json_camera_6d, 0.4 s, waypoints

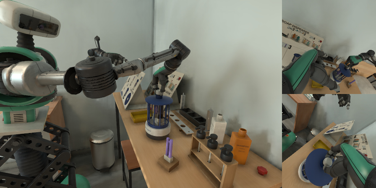R 88 -11 692, 0 95 32, -43 -29 86, 23, tips 16 27 124, 24 65 126, 6 65 125, -9 40 58, -21 40 53. L -135 -194 880, 46 60 -66, -87 17 -46, 72, tips 15 12 123, 15 -106 124, 6 -44 74, -10 -40 67, -21 -39 60. Camera 442, 0 -95 -31
{"right": {"position": [0.088, -0.011, 0.692], "rotation": [-0.905, 0.133, -0.404, -0.425, -0.291, 0.857], "gripper": 0.023, "thumb": [0.016, 0.027, 0.124], "index": [0.024, 0.065, 0.126], "middle": [0.006, 0.065, 0.125], "ring": [-0.009, 0.040, 0.058], "little": [-0.021, 0.040, 0.053]}, "left": {"position": [-0.135, -0.194, 0.880], "rotation": [0.165, -0.783, -0.600, -0.874, 0.166, -0.457], "gripper": 0.072, "thumb": [0.015, 0.012, 0.123], "index": [0.015, -0.106, 0.124], "middle": [0.006, -0.044, 0.074], "ring": [-0.010, -0.040, 0.067], "little": [-0.021, -0.039, 0.060]}}

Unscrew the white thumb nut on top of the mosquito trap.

{"right": {"position": [0.088, -0.011, 0.691], "rotation": [-0.971, -0.078, 0.227, 0.240, -0.302, 0.923], "gripper": 0.030, "thumb": [0.015, 0.024, 0.124], "index": [0.024, 0.069, 0.126], "middle": [0.006, 0.069, 0.125], "ring": [-0.010, 0.040, 0.059], "little": [-0.021, 0.040, 0.054]}, "left": {"position": [-0.136, -0.194, 0.879], "rotation": [0.163, -0.783, -0.601, -0.874, 0.168, -0.456], "gripper": 0.072, "thumb": [0.015, 0.012, 0.123], "index": [0.015, -0.106, 0.124], "middle": [0.006, -0.043, 0.075], "ring": [-0.010, -0.040, 0.067], "little": [-0.021, -0.039, 0.061]}}
